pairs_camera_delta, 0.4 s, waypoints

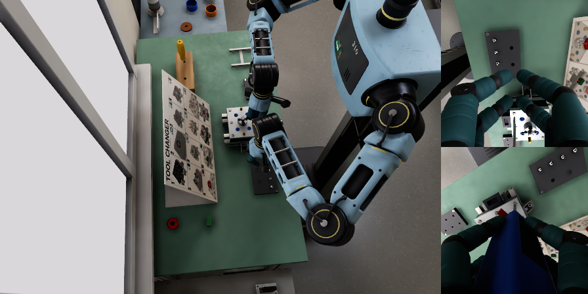R 128 -113 1186, 1 40 92, -37 86 -36, 18, tips 20 -16 129, 19 18 130, -19 17 130, -19 -17 130. L 132 38 1156, 2 41 91, -100 2 2, 3, tips 19 10 131, 19 -10 131, -19 -9 131, -19 10 131. Base. Camera 2106, -2 -41 -91

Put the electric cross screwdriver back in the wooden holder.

R: position x=+0 y=+1 z=+2 grip=-15 thumb thumb_x=-2 thumb_y=+25 thumb_z=-13 index index_x=+0 index_y=-39 index_z=-25 middle middle_x=+0 middle_y=-38 middle_z=-25 ring ring_x=+2 ring_y=+39 ring_z=-26 | L: position x=+0 y=+0 z=+0 thumb thumb_x=+0 thumb_y=+0 thumb_z=-1 index index_x=+0 index_y=+1 index_z=+0 middle middle_x=+0 middle_y=+0 middle_z=+0 ring ring_x=+0 ring_y=+0 ring_z=+0 | base forward=+0 left=+0 turn_left=+0.0
